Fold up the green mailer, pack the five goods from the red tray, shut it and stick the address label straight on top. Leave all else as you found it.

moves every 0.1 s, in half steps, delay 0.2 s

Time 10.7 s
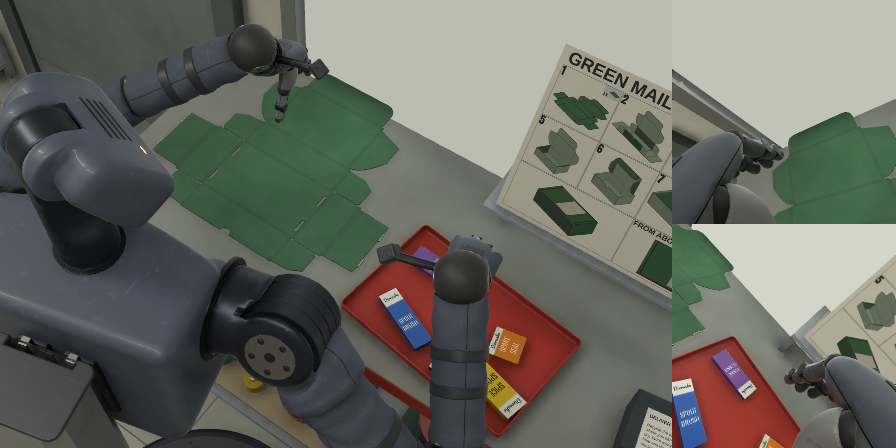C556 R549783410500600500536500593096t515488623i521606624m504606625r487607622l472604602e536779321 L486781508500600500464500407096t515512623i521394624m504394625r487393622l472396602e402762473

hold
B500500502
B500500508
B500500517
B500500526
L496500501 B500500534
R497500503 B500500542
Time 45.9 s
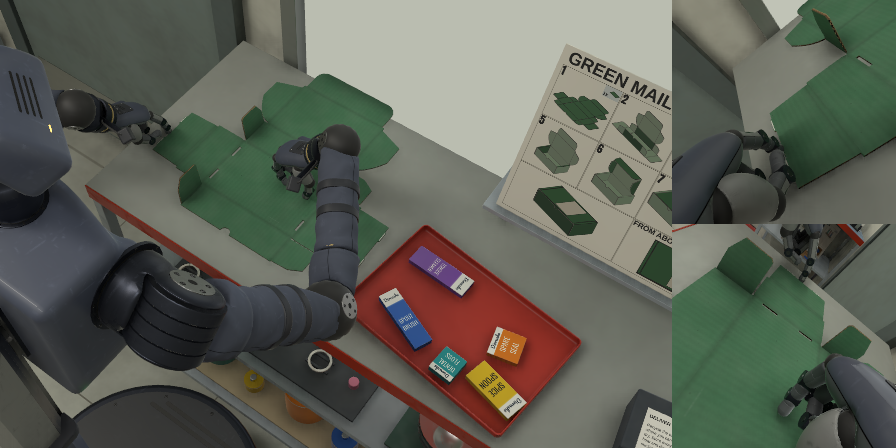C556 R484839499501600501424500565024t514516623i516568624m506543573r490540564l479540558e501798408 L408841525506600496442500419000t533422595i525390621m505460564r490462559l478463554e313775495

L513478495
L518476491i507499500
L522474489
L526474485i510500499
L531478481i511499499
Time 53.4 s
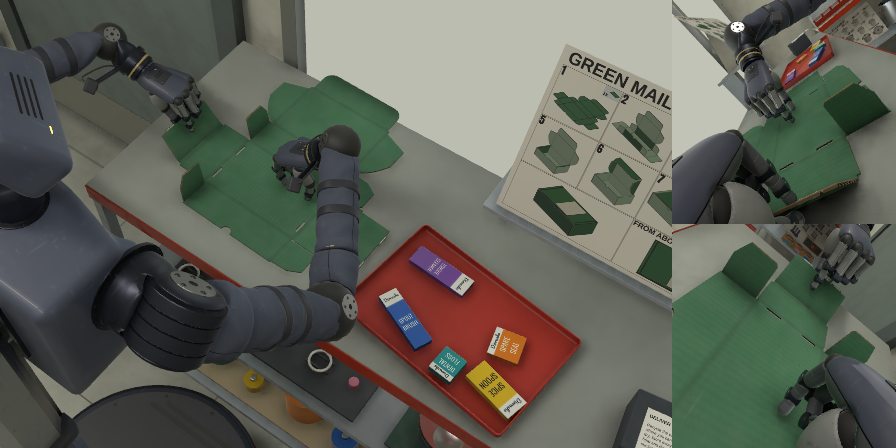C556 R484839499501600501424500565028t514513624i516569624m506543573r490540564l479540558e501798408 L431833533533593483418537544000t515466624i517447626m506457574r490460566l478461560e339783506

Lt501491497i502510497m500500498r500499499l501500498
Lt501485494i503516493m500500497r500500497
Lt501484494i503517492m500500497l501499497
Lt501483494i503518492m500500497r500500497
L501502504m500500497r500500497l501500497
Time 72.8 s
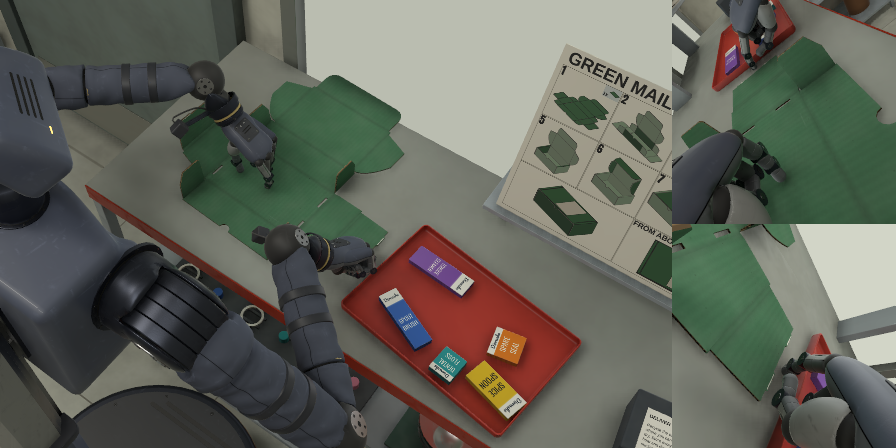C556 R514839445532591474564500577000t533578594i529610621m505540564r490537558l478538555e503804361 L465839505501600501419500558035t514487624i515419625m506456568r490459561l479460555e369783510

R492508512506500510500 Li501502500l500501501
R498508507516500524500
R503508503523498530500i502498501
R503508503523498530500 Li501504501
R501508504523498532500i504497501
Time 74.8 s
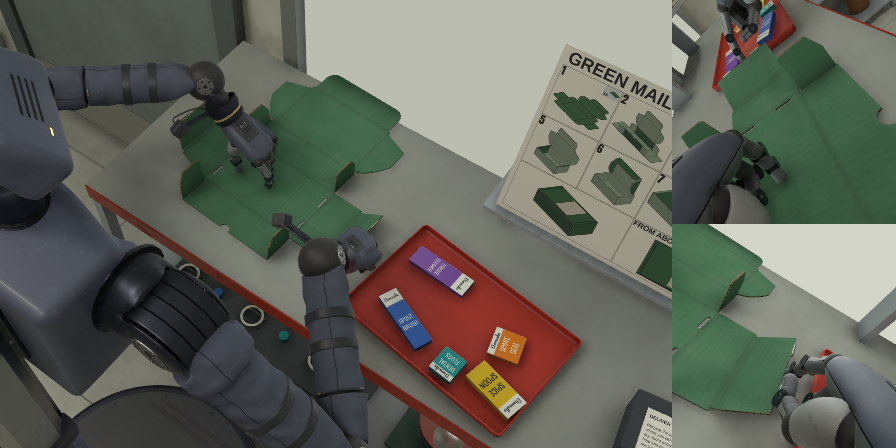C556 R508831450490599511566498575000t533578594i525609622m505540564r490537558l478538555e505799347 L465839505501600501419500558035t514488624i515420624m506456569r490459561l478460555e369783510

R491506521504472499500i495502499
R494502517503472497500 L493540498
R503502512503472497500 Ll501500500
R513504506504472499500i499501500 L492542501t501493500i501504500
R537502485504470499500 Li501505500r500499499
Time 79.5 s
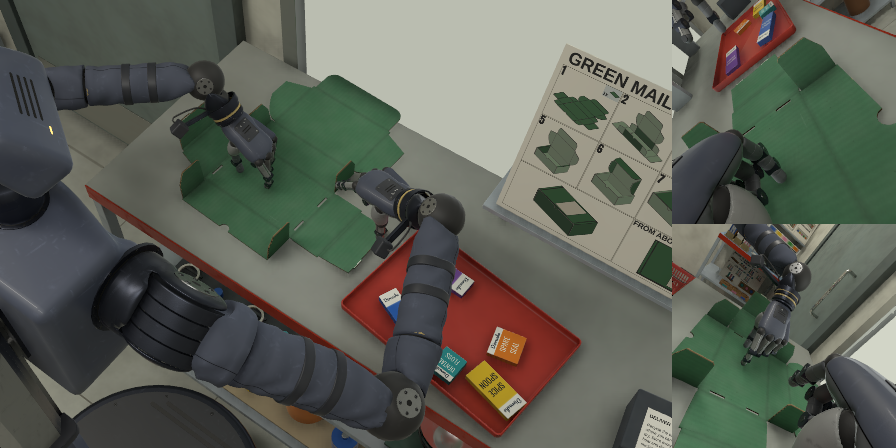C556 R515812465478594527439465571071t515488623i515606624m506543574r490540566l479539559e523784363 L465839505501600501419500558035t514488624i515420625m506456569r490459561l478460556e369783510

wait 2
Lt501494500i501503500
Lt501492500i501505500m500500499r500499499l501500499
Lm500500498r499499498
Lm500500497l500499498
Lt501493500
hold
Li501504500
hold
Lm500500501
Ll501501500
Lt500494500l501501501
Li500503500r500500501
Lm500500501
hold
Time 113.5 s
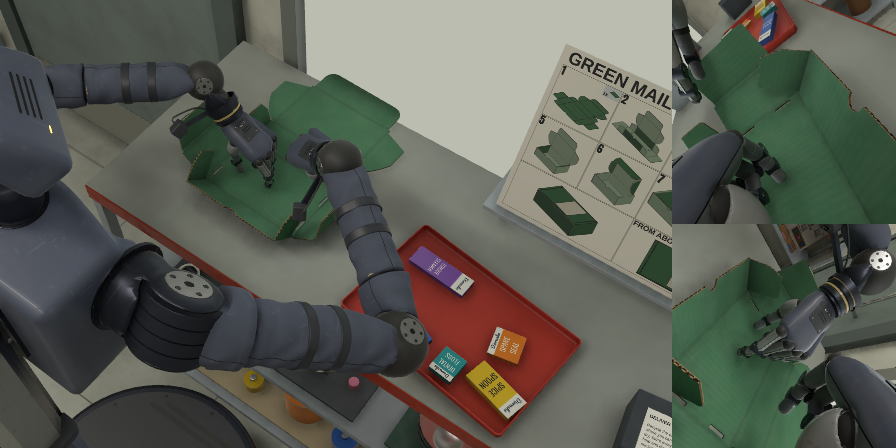C556 R498815491527591533423500563024t515519624i515573625m506544569r490541562l478540556e525779385 L465839506502600501418501558034t515487624i514420625m506456572r490460564l479460558e369782511

R557546562r500500502
R533536539
R513516516m500500501r500499501l501500501
Rr500499501
hold
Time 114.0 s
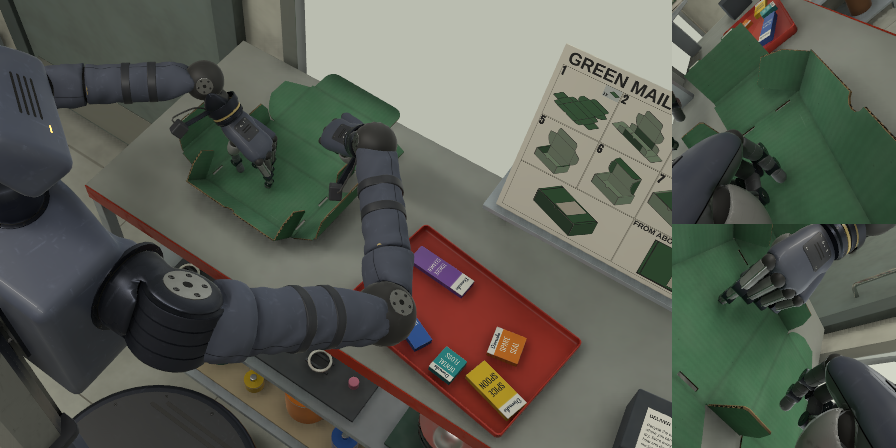C556 R511822504526591533423500563026t515518624i515575625m506544574r490541565l478539559e522780397 L465839506502600501418501558034t515487624i515420625m506456572r490460564l479460558e369782511

R502508506r500500501
R503526507
R505542507498498501500
R505544507t501506500i501494500m500500499r500500499
R503534507500498500500t500501500i500499500m499500500r500499500
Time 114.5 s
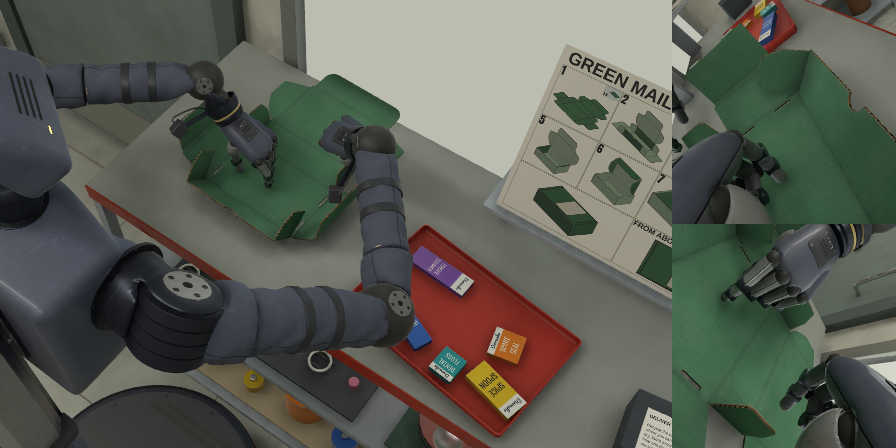C556 R511825504527591533423500563026t515518624i515575625m506544574r490540566l479539559e522781397 L465839506502600501418501558034t515487624i514420625m506456572r490460564l479460558e369782511

R503522507t501508499i501492499m500500499r500500499l500500499
Rt500498500i500502500m500500501r500500501l500499500
hold
R504504505t499501501i499498501l500500501
Ri499496500
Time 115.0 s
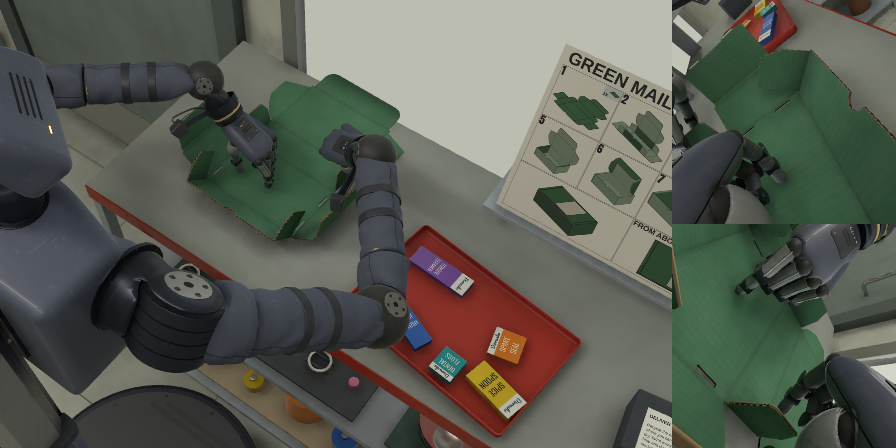C556 R511830505526591533422500562020t515522624i516571625m506544574r490540566l479539559e520783398 L465839506502600501418501558034t515487624i514420625m506456572r490460564l479460558e369782511

Ri500495500
Rt500505500i500494500
Rt500505500
Ri500494500
Rt500504500i500494500
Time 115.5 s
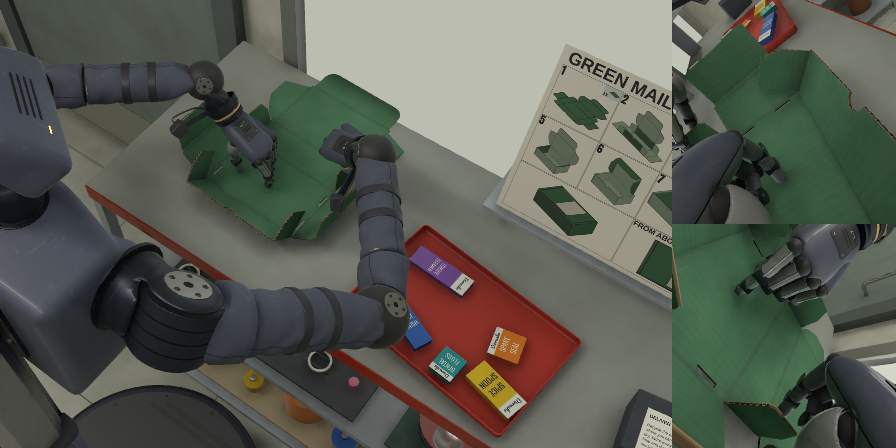C556 R511830505527590533422500562014t515526624i515566626m506544574r490540567l479539560e520783398 L465839506502600501418501558034t515487624i514420625m506456572r490460564l479460558e369782511

Rt500504500i500494500
Rt500504500i501494500
Rt500505500i501493500
Rt500505500i501493500
Rt500505500i501494499
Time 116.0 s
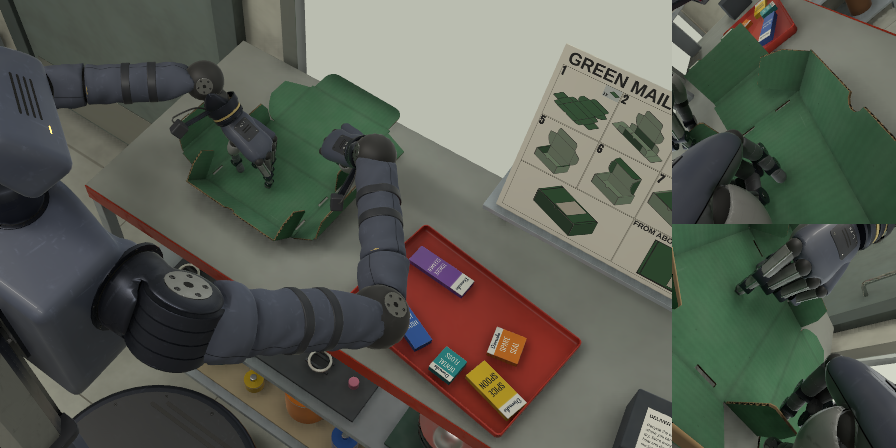C556 R511830505527590533422500562004t515532624i516558626m506544575r490540567l479539560e520783398 L465839506502600501418501558034t515487624i514420625m506456572r490460564l479460558e369782511

Rt500505500
Rt500502500
Rt501513495i502486495m500500498r500500498l500500499
Rt503524489i505474487m500500497r500500497l501500497
Rt504533483i507466480m500500497
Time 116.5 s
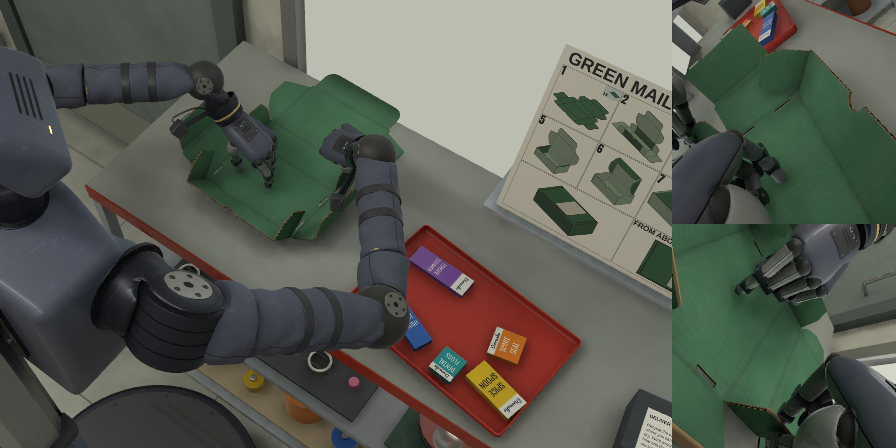C556 R511830505527590533422500562000t515537625i517553626m506544575r490540567l479539560e520783398 L465839506502600501418501558034t515487624i514420625m506456572r490460564l479460558e369782511

Rm500500497r500500497l501500497
Rm500500497r500500497l501500497
Rm500500497r500500497
Rm500500497r500500497l500500498
R505506502i507467480m500500497r500500497l500500498
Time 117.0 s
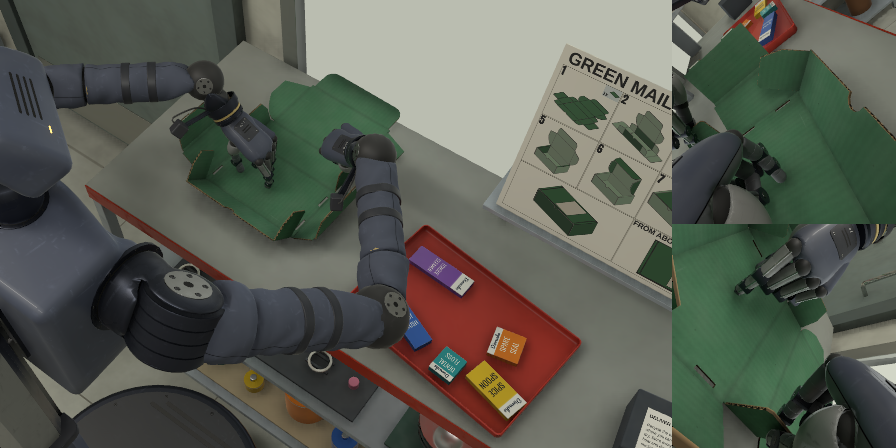C556 R511830505526590533422500562000t515539624i517550625m506544570r490540562l479539555e520783398 L465839506502600501418501558034t515487624i514420625m506456572r490460564l479460558e369782511

hold
Rm500500497r500501498l500501498
hold
R503504503
R497498497m500501498r499501499l500501499
R488490492
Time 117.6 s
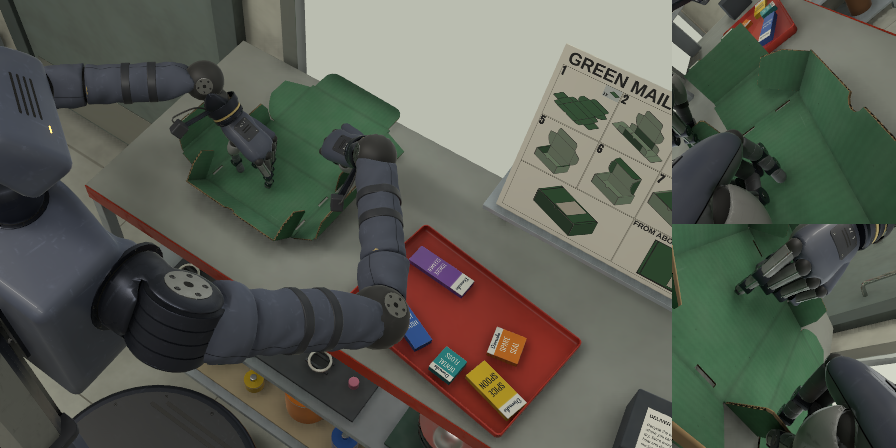C556 R511830505526590534422500562000t515539624i517550625m506544565r491541558l479540552e520783398 L465839506502600501418501558034t515487624i514420625m506456572r490460564l479460558e369782511

R481486486
R476486484r500501499l500501499
R472490479
R470492478
R469498476 Lt500497501i499501500
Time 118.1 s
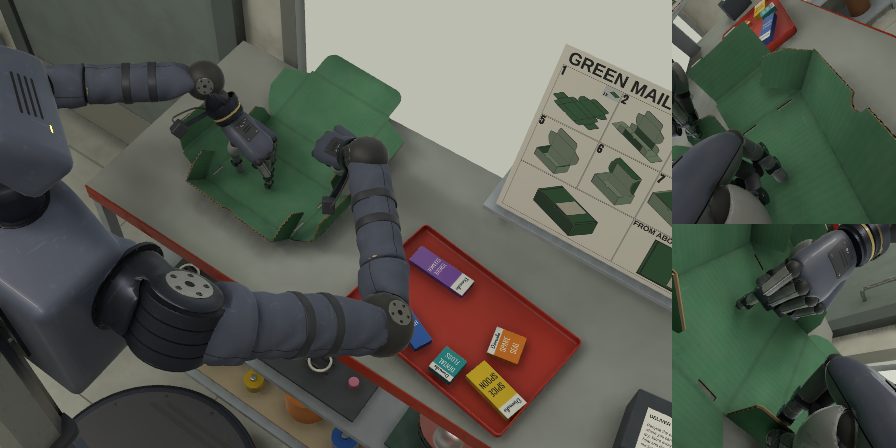C556 R507827500527590533422500563000t515539624i517550625m506545563r490542557l478542551e521783394 L465839505502600500419501558034t515487624i516420625m506456572r490460564l479460558e369782511

R471504475 Lm500500499l500500499
R472512477e506500478 Lr500499499
R474518478 Li500502500
R479520480 Lt501496500m500500499
R485524484 Li500503500r500500499l500500499
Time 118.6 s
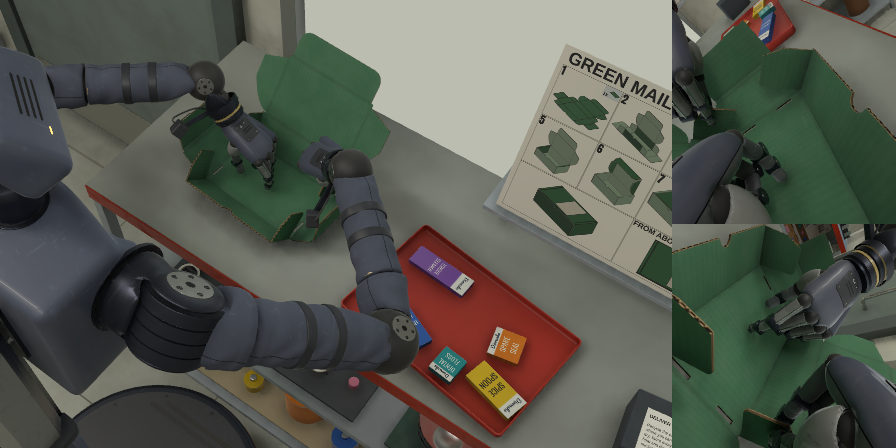C556 R501827494527590534422500563000t514539624i517550625m506545563r490542556l478542551e523783388 L465839505501600501419501558034t514487624i515420625m506456572r490459564l479460558e369782511

R487524490 Lm500500499
R491526493 Li500502501m500500499r500500499
R495528498493500505500 Lt501497501
R498530501490500508500t507531484r500501499 Lt501498501
R501530504488498509500 Li500501500m500500501r500500501l501500501
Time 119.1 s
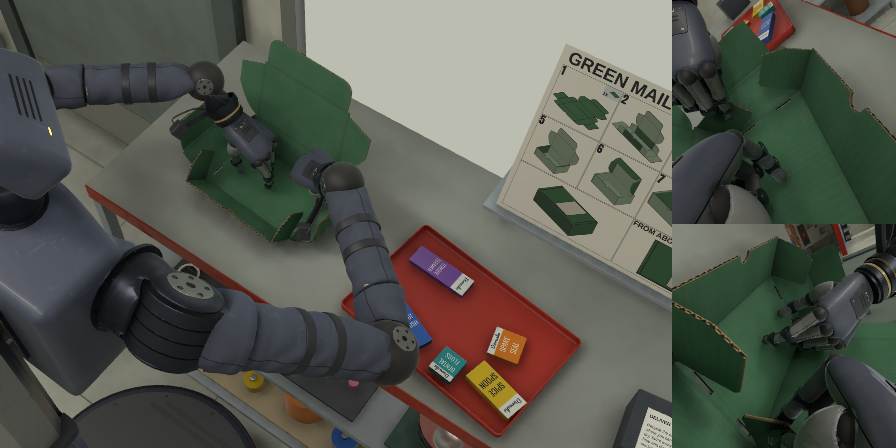C556 R498830489527590534422499563000t513539624i517550625m506545563r490542556l478542551e523785384 L465839505502600501419501558034t514487623i515419625m506456570r490459563l478460557e369783511

R505532507487498510500
R507530508485500510500 Lt501498501i500502500
R510530509485500510500
R511528511488500509500
R511528511490500506500
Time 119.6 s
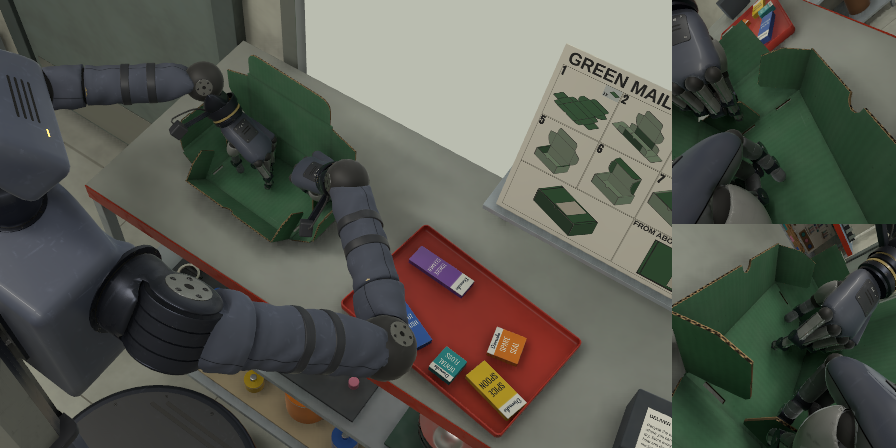C556 R496832488520595526422499563000t515539624i517550625m506545563r490543556l478542550e522785386 L464839505501600501419500558034t513486624i514419625m506456571r490459564l479460557e369783511

Lt502497501i501503501r500500499l500500499
R511526511494500502500 Lm500500499
hold
Li501503500
Lt502497500
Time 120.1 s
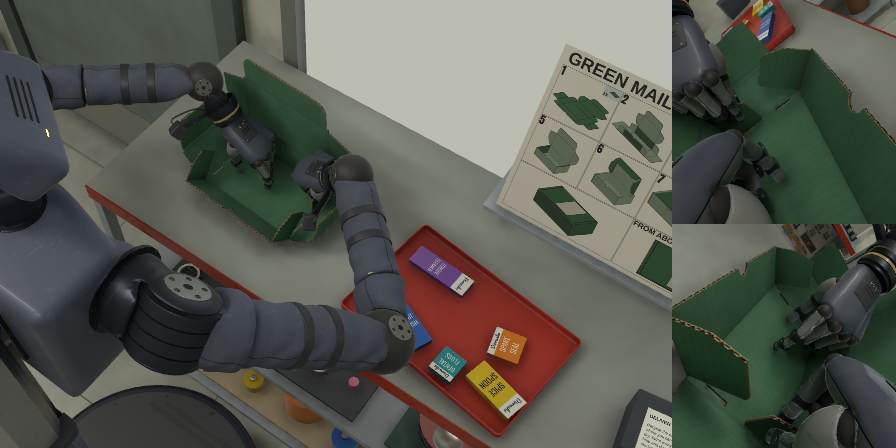C556 R496833488516596521422499563000t516539624i517550625m506545563r490543556l478542550e522784389 L464839505502600502419500558034t513486624i514419625m506456571r490459563l479460557e369783511

R510526509494500502500
R509528507491500506500 L493540505i501504500r500500499
R509532507488500509500 L489502504m500500499l500500499
R509532505487500510500 L486456503497498503500
L489410504497488497500t501500500i501502500m500500501r500500501l500500501
R504528500 L486390503496480495500t500504500i500497500m500500503r500500502
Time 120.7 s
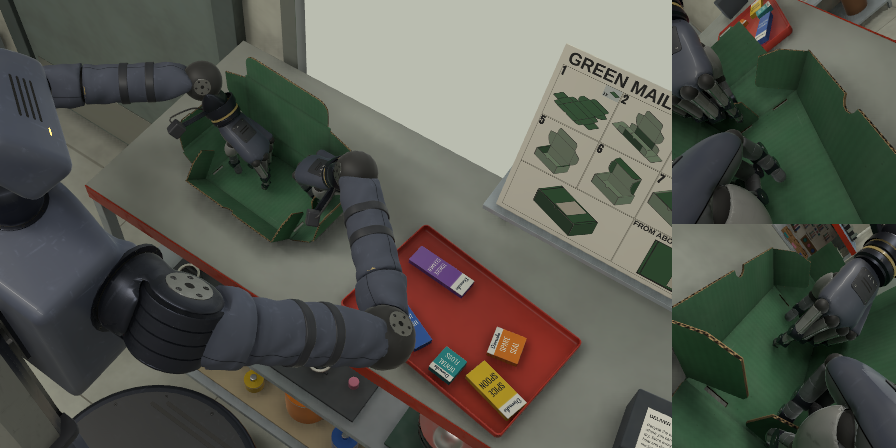C556 R497834489512598517422499563000t516539624i517550625m506545563r490543555l478542550e522784390 L462838505500600501419499558030t514484624i515421625m506456570r490459562l479460556e368782511

L475394503495474493500t500508500i500493500m500500504r500501503l500501503
L468404511495470493500t500505500i500496500m500500503r500500502e438460516
L454434520493466492500t500509500i500492500m500500502r500500502l500500502e426466508
L443462529491464493500t500503500i500498500
L423484539489466494500t500510500i500490500
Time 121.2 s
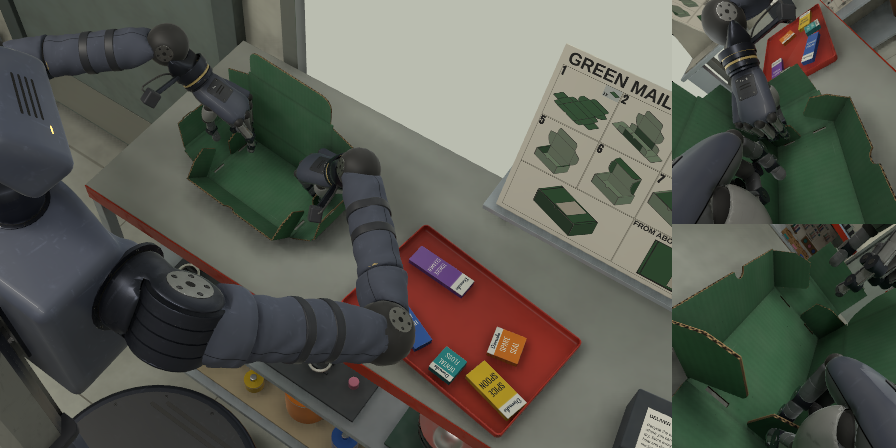C556 R497834489511598516422499563000t516539624i517550625m506545563r490543555l478542550e521784391 L456810506506600499408506539038t515490624i515417625m506456574r491460565l478461559e356773516

L409492547491468495500t500502500i500498500
L403494549491466495500t500509500i500491500
L410492544491466493500t500503500i500498500
L432494533493466492500t500511500i500490500
L455498522494466490500t500503500i500497500
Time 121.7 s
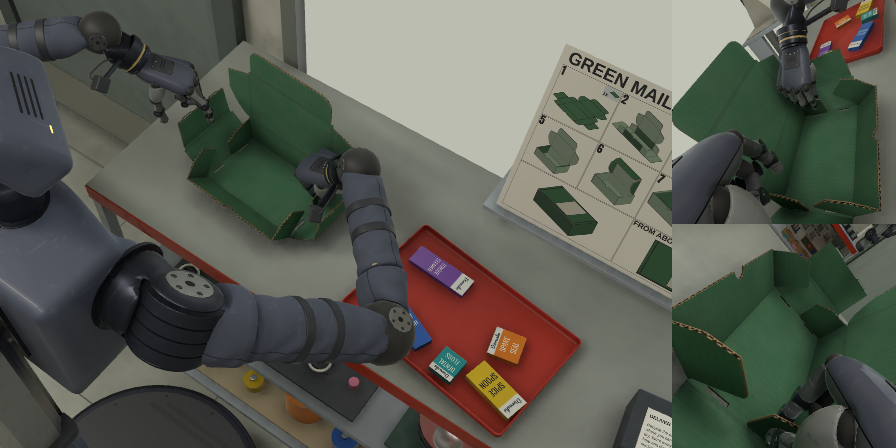C556 R497834489511598516422499563000t516539624i517550625m506545563r490543555l478542550e521784391 L433805516514599494401515507053t515500624i515406625m506456574r491460566l478461560e328765511

L475506514497466486500t500506499i500494499
L487510510497468482500t500504499i500496499
L491514506498468479500
L493516505501468480500t500502500i500499500
L496518501501470480500i501500500
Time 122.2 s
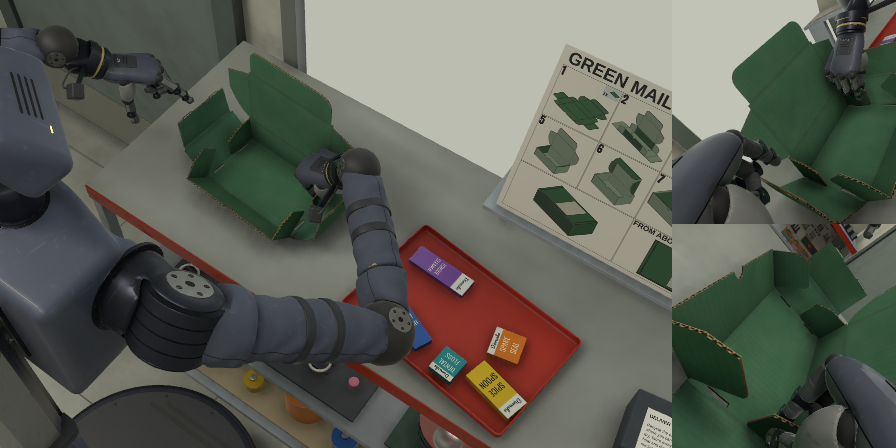C556 R497834489511598516422499563000t516539624i517550625m506545563r490543555l478542550e521784391 L423805520529596497407528476067t515509624i515397625m506456574r491460566l478461560e310756502

L496520501499472481500e481524473
L499522503499470481500t500501500i500499500e483544468
L499526503500468478500e488566458
L501528502500468478500e488588442
L499530503501468480500e494600429
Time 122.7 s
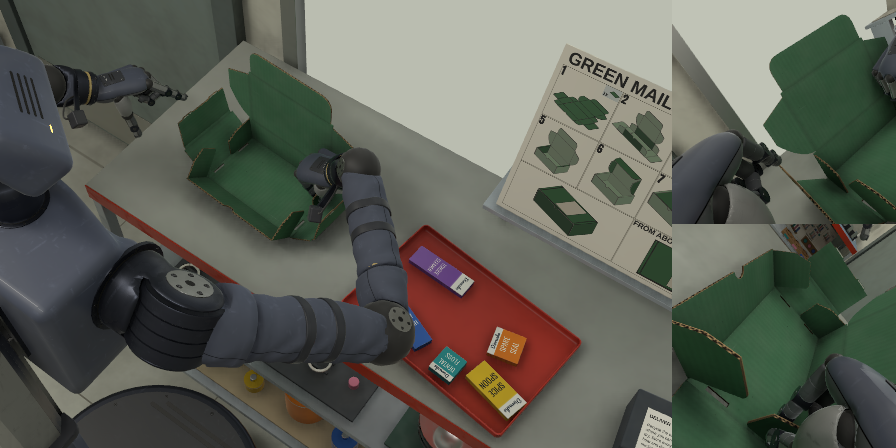C556 R497834489511598516422499563000t516539624i517550625m506545563r490543555l478542550e521784391 L422809520546588508424544452069t515510624i515398625m506456574r491460566l478461560e304760495

L500522504501478487500i500499500e497574443
hold
L504504505500498500500
L503504503
hold
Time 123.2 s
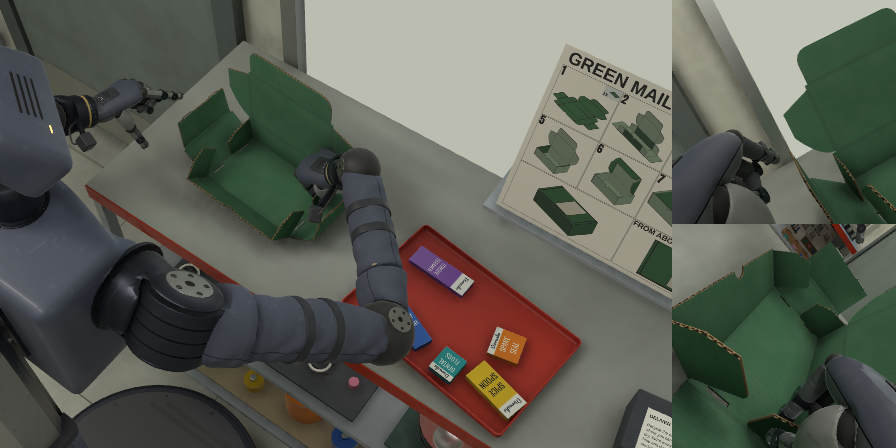C556 R497834489511598516422499563000t516539624i517550625m506545563r490543555l478542550e521784391 L422813520554582518440553440069t515511623i515396624m506456574r491460566l478461560e303778482

L503506503498500501500
R504526499494500502500 L511530511491498510500
R504526499493500503500 L520562522482496520500
R506526498491500506500 L524576523477496524500
R506528498491500506500 L526576511475496523500
L529554491484492515500
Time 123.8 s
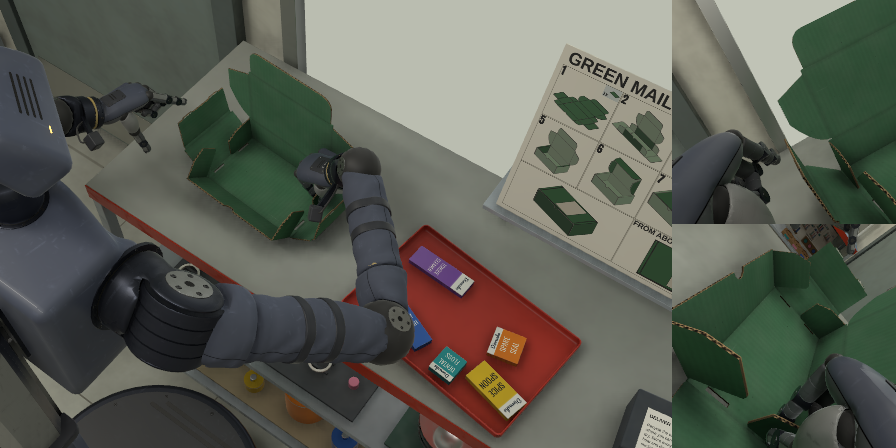C556 R497834489511598515422499563000t516539624i517550625m506545563r490543555l478542550e521784392 L423820522548586514438545436069t515511623i515397625m506456574r491460566l478461560e306779486

L537526473495488504500
L542506460507482495500
R504528499 L543492455515478490500e535584437
L539490457517478489500
L537494462513480490500i501499500
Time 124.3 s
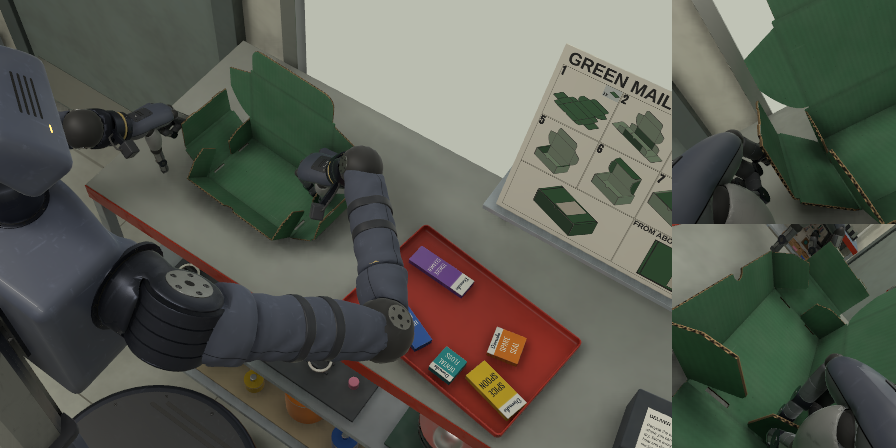C556 R497834489509599514422499563000t516539624i517550625m506545563r490543555l479542550e521784392 L431831517540591509441533426069t515511623i515397624m506456574r491460566l478461560e317792485

L529500471509480494500
L523502476507480497500i501499500
L514502486504486499500
Lt501500500
hold
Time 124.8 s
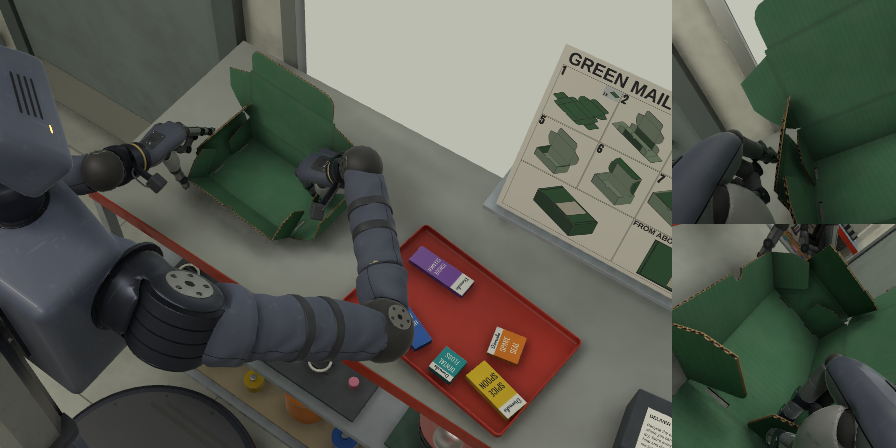C556 R497834489509599514422499563000t516539624i517550625m506545563r490543555l479542550e521784392 L439829508543586527459545421071t514511623i515394624m506456574r491460566l478461560e328809468

hold
Li501502501
hold
L506504504
L507506506
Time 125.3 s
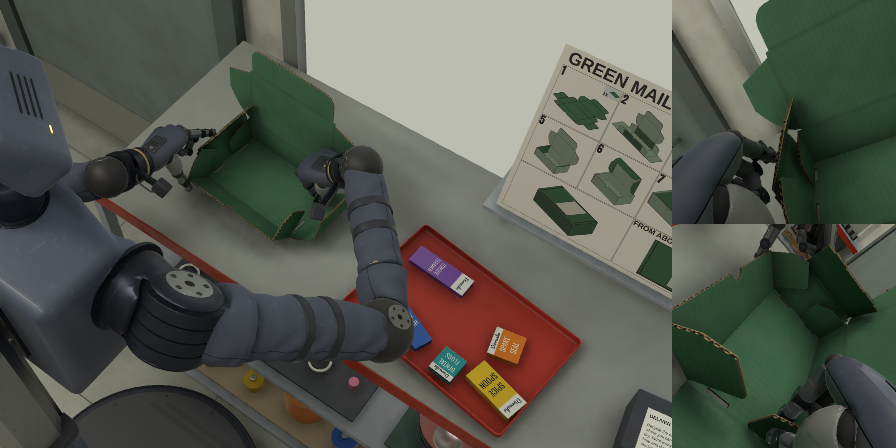C556 R497834489509599514422499563000t516539624i517550625m506545563r490543555l479542550e521784392 L439828508543586529461546420071t515511623i515394624m506456574r491460566l478461560e329810466

hold
L506506504
hold
Li501502501
Lt500496501i500504501
L509504507500494500500t500493502
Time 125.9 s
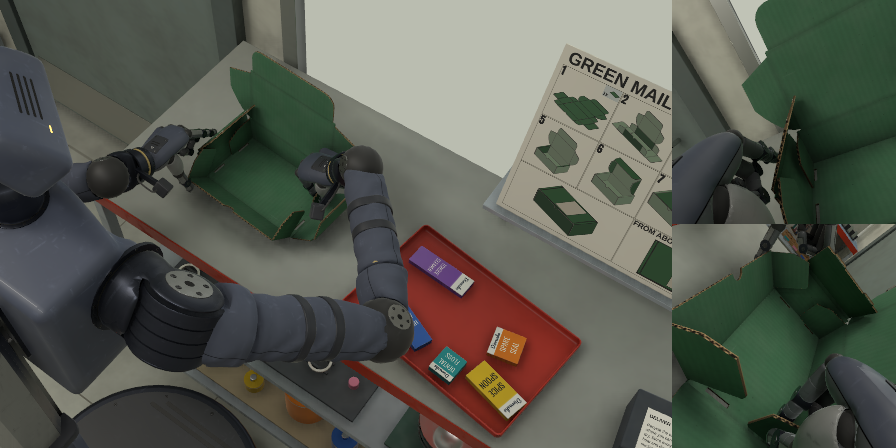C556 R497834489509599514422499563000t516539624i517550625m506545563r490543555l479542550e521784392 L439829508543586529461546420071t515511623i515395624m506456574r491460566l478461560e330810466

L514502509502488499500t500489503i500508503m500500498r500500498l501500498
L517498510499492503500t500490502m500500497r500500497
L517496510495498504500m500500497l501500497
L515494511493504503500t501493500i501506502m500500497r500500497
L514496509494508502500i501506502m500500497l500500498
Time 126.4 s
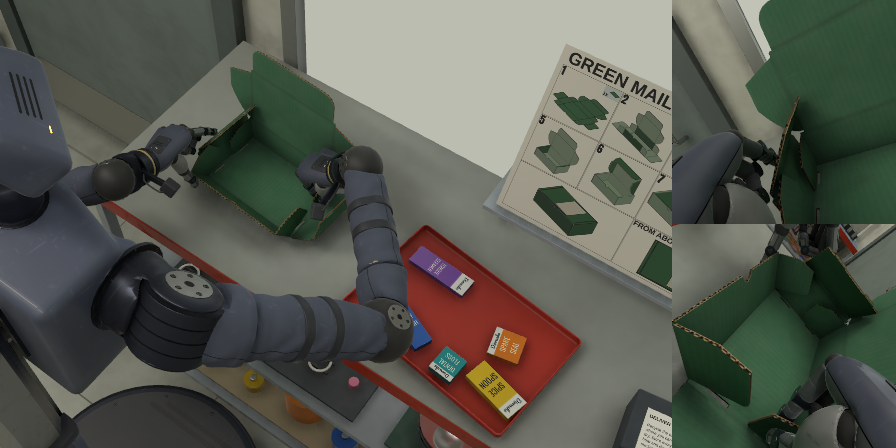C556 R497834489509599514422499563000t516539624i517550625m506545563r490543555l479542550e521784392 L441828509541586531466546418061t514503625i515399625m506456572r491460564l479461558e333813464

L516496507497512503500m500500497r499499498
L516496507497512503500t501496500i501505501r499499498l500499498
L518498508494512502500t501494500i501505501m500500498
L518500508494512502500t501492500i501507501m500500497r500499498l500499498
R502528495 L517500506494510502500t501491500i502509501r500499498l500499498
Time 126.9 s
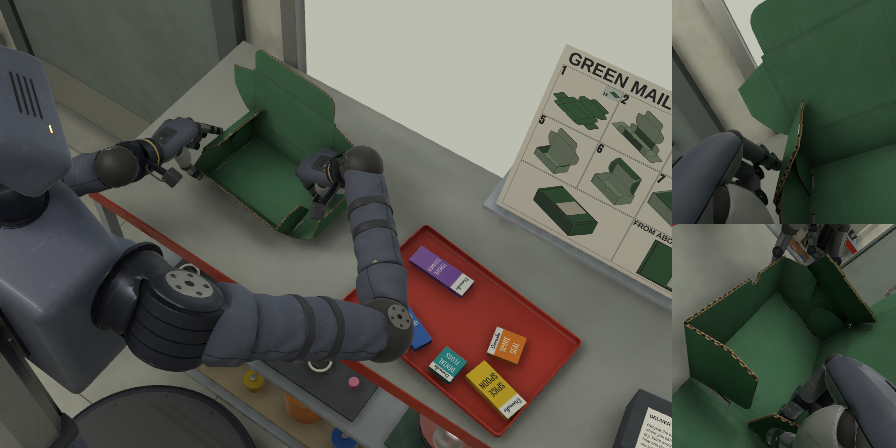C556 R497834490509599513422499563000t516539624i517550625m506545563r490543555l479542550e521784392 L443827510541587526459543419054t514499625i514404626m506456568r490459561l479460555e335811470

L517502504496508501500t502491500i503510501m500500497r500499498
L514504503497508503500t501491500i503511501m500499498r500499498l500499498
L513506499495506504500t501491500m500499498r500499498
Lt501491500i503511501
L509508496496504501500t501491500l500500499
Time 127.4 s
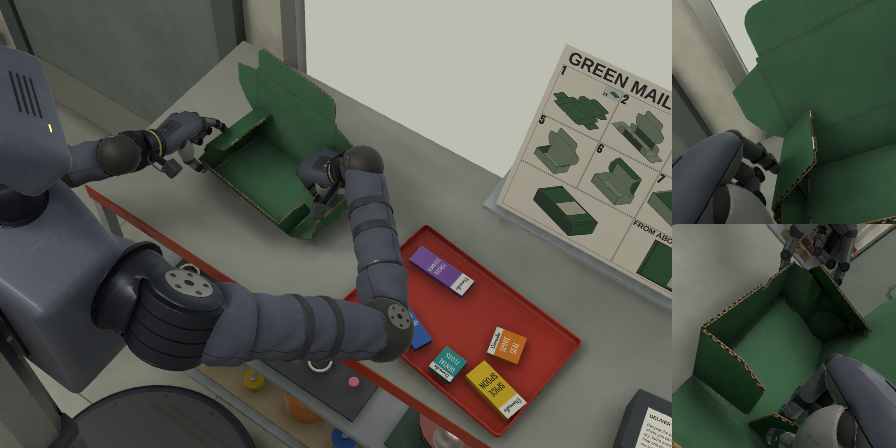C556 R497834489509599513422499563000t516539624i517550625m506545563r490543555l478542550e521784392 L445826512542589521454540421047t514493625i512407626m506456564r490458558l478458552e335809475

Li504511501
Lt501492499
hold
Lt501492499i504512500
Lt501492499i504514500
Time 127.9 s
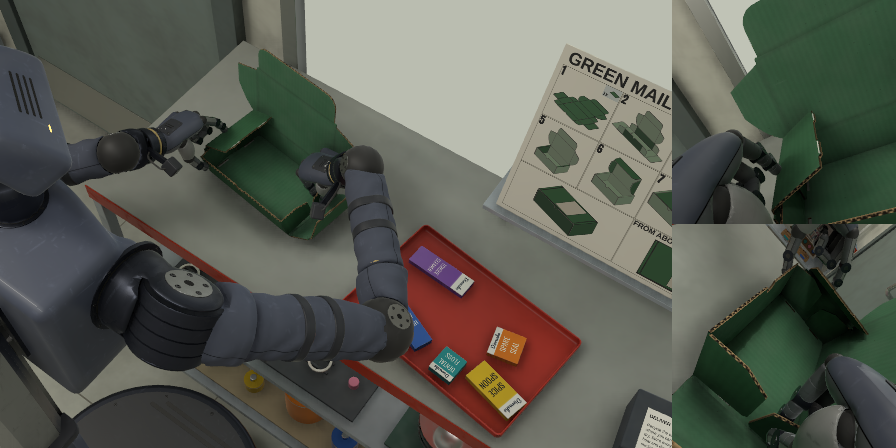C556 R497834489509599513422499563000t516539624i517550625m506545563r490543555l478542550e521784392 L446826512542589520453540421043t515489625i512408626m506455563r490457556l478458551e335809475

L512508497500504504500t501487499i504518500
L514506499506502510500t501483498i504523500
R501528497 L513506499508500516500
L513506499510496520500t502482497i505525498e530504510
L510510498511494522500t502486498i504521498e535508506
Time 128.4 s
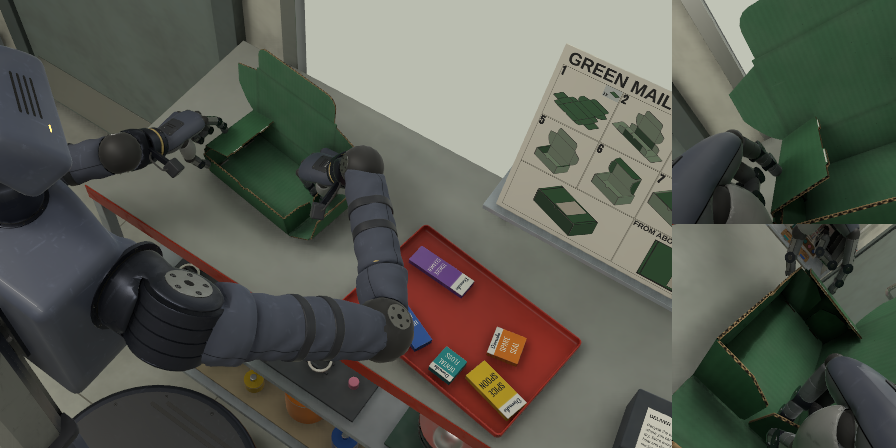C556 R497834489509599513422499563000t516539624i517550625m506545563r490543555l478542550e521784392 L446826512539589522452541422035t515483624i512412625m506455563r490457556l478458551e337809475

L508512499511492522500t501492499i502515499m500500501l501500501
L508512499507492519500t501499500i501507500m500501502r500500501l501501502
L507512502504494516500m500501503r500501503
L505512502502498510500t502497499i501509499l501501502
L503510503500498506500r500500501l500500501
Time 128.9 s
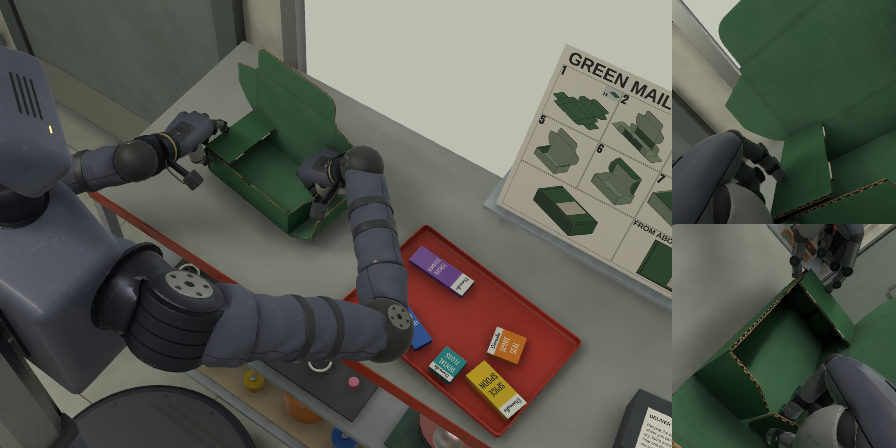C556 R497834489509599513422499563000t516539624i517550625m506545563r490543555l478542550e521784393 L447825512524591534451542423024t514476624i515420626m506455564r490457557l478458552e345812476

Lt501497500i500507499
L504510505497500503500t501499500i500506499
Lt501500500i500504500m500500501r500501501l501501501
Lm500500502r500501502l501501502
Lt502500500i501503500m500500503r500501503
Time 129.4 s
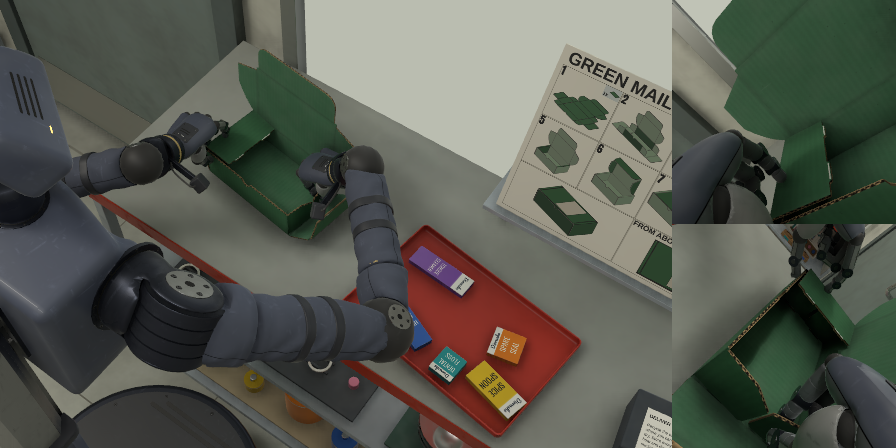C556 R497834489509599513422499563000t516539624i517550625m506545563r490543555l478542550e521784393 L447825512519591536450541423025t514478624i514420625m506456566r490458559l478459553e347812476

Lm500500503l500500502
Lm500500503r500500502l500500502
hold
Lt501496500i500505500
L504510509494496502500t502492499i501509499
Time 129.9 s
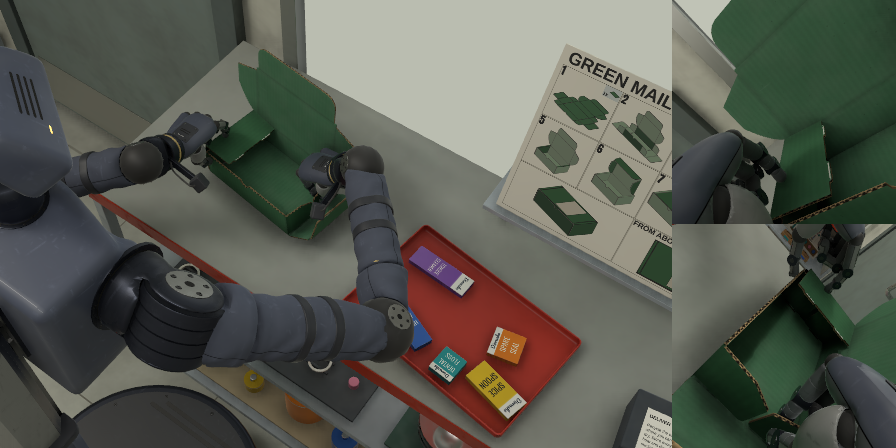C556 R497834489509599513422499563000t516539624i517550625m506545563r490543555l478542550e521784393 L447825512519591536450541423029t514481624i515419625m506456570r490459562l479460556e347812476

L505512517488492503500
L504514520484484504500i501509500m500500499l500500499
L501520519485476506500r500500499
L501524514487480505500
R501526497 L506528510488490507500
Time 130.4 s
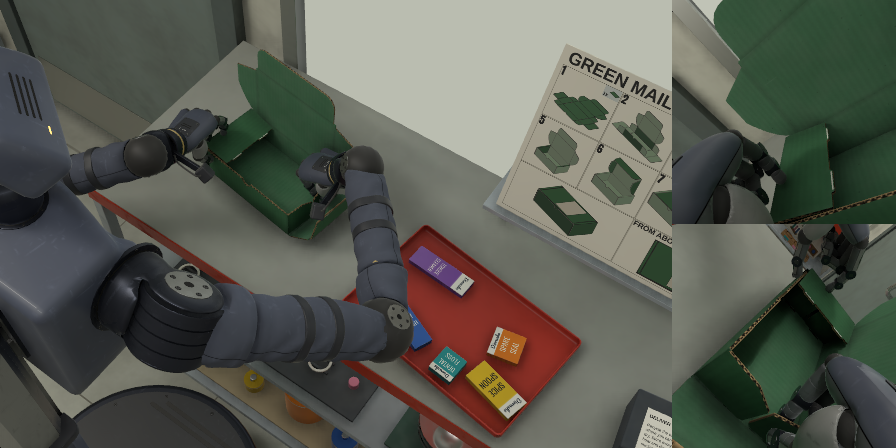C556 R497834489509599513422499563000t516539624i517550625m506545563r490543555l478542550e521784393 L447825514516593532457536417027t516481624i514422625m506456570r490459563l479460556e350813476

L506528510490498506500m500500499
L506530509491504506500
L505532507491504506500r500500499
hold
L507534506491502506500
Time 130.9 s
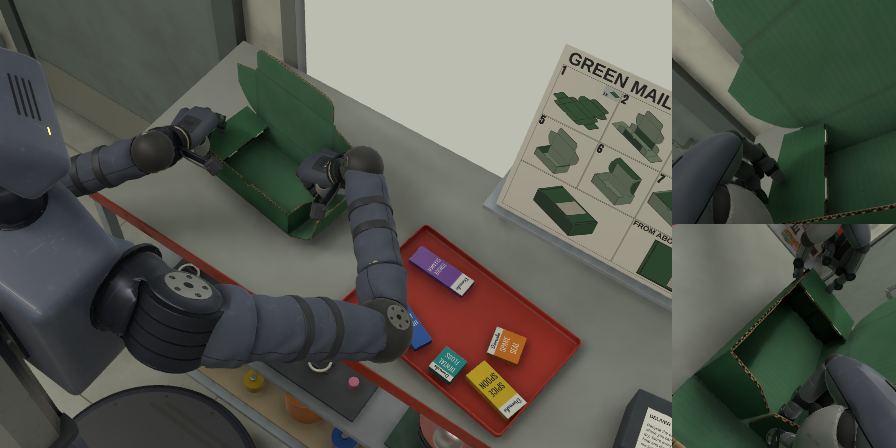C556 R497834489509599513422499563000t516539623i517550625m506545563r490543555l478542550e521784393 L447825514513595529461532413028t515481624i513421625m506456569r490459562l478460556e355814475

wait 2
R500512500t502517493i504482492
R500494500t501500500i500499500
R501474502t500499500i500502500
R500452504499502503500i500500499 L504532505
R498430501507510502500t500500499i500501499 L501530504
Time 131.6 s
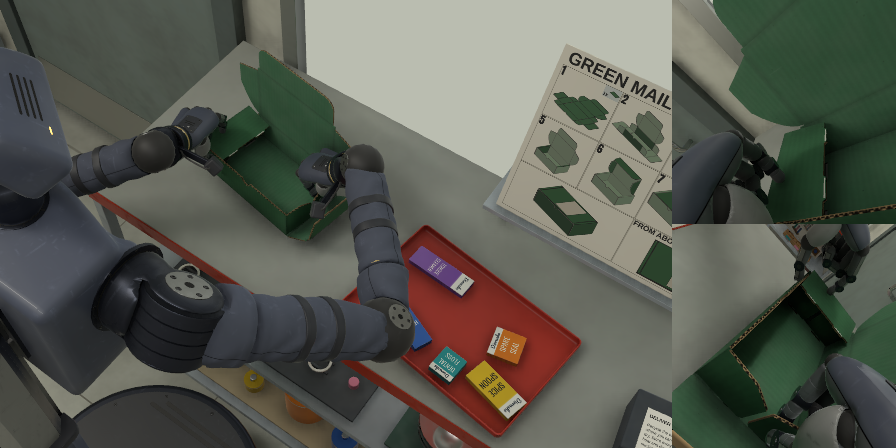C556 R497833488509599512422500563000t516537624i517552626m506545563r490543555l478542550e521784393 L447825515513595529461532414028t514480624i513419625m506456569r490459561l478460556e354814475

R497416497515520505500t500503499i500500499 Lt502495500
R496424491516524509500t500495500i498513500m500499502r500499502l500499501 Lm500500501r500500501
R502440484515522516500t500500499i499511500m500499505r500498504l501498504
R521456470511516523500t500491500i498519497m500499507r500499503l500499503
R540470459510510530500t500497500i499506499m500498504r500497504l501499506 Lt501495499i503516499
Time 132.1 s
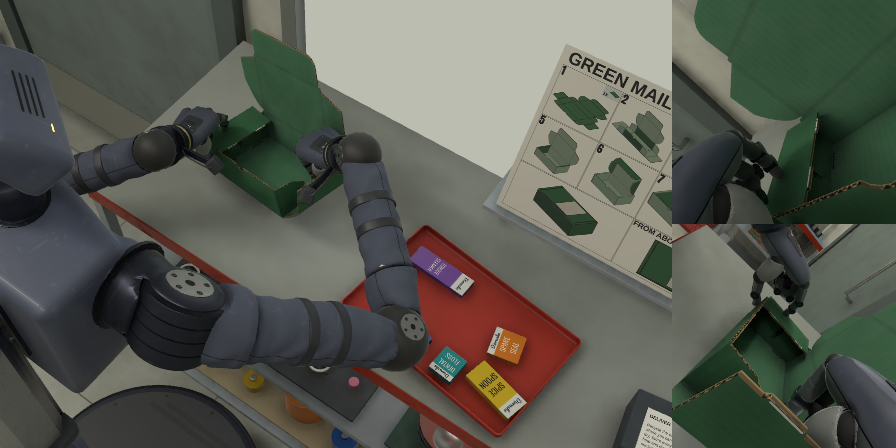C556 R496814487506598520432490573002t515533624i516555626m506544564r490542557l478541551e525779387 L447827516512595528461530413027t514476624i513414625m506456570r490459562l478460556e354814475

R550482448507506534500t500489501i499509500m500499504r500499505l500499504 Lt501494499i503517499
R554492440507504534500t500488501i500511501m500500504l500500503 Lt501493499i503518499m500500499r500500499
R553504443515504528500t500488500i500512500m500501504r500501503l500500502e493498423 Lt501492499i503520499
R551518450522506524500i500506500r500500502 Lt501491498i503521498l500500499
R548536453526506522500t500495499i500499500r500500502 Lt501490498i503522498m500500499
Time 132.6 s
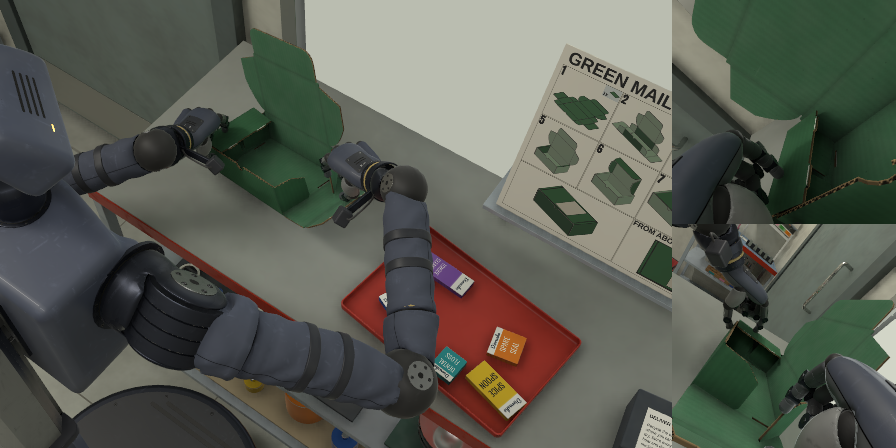C556 R506807475481594529445466576023t515521625i515575625m506543572r490540563l478540557e527778369 L447827515512595527460530413026t515476624i513414625m506456570r490459562l478460556e354814475

R544546455527504519500m500500501l500500501 Lt501489498i503523498r500500499
R528536472517502510500t500497500i500497500 Lm500500499
R510516492l500499501 Lm500500499l501499499
R501504504500500500500t500499501 Li504523498m500500499
Lm500500499r499499499
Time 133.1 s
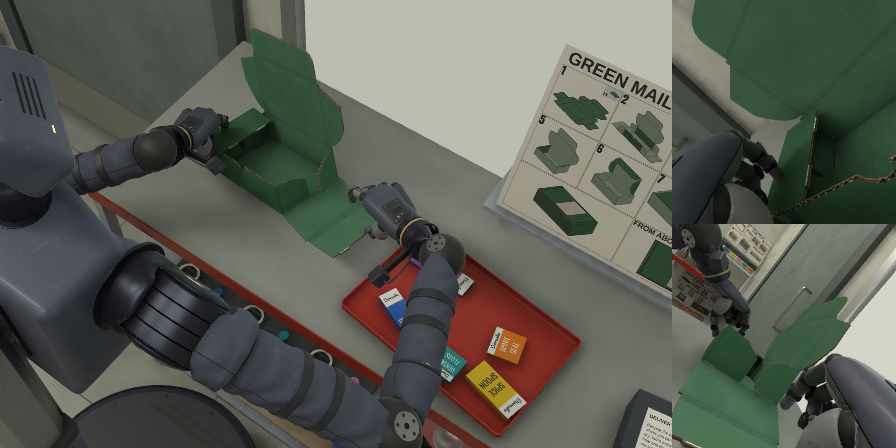C556 R516814465469583547454444569029t515515624i515576625m506543574r490540566l478540559e521783353 L447827515512595527460530413024t514474624i513415625m506456568r490459560l478460555e354814475

hold
Rt499501500 Lm500500499
R499504503 L503516497r500500499l500500499
R498508505t500502500 L504516494494504502500m500500499
R495512509 L505514490496510501500
